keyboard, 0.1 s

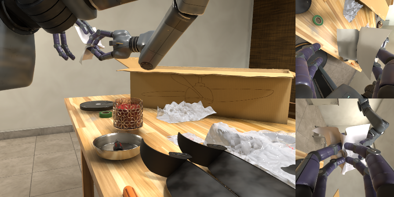R -223 -33 1024, -92 0 39, 0 -100 0, 0, tips 22 -11 174, 22 7 172, -22 10 174, -22 -8 173. L -293 -38 1053, 63 73 -26, 67 -69 -28, 130, tips 22 74 176, 22 -74 176, -22 -74 176, -22 74 176. Camera 296, 0 18 98, 100 0 0

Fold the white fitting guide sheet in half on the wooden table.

L> f6 w1 k1 l3
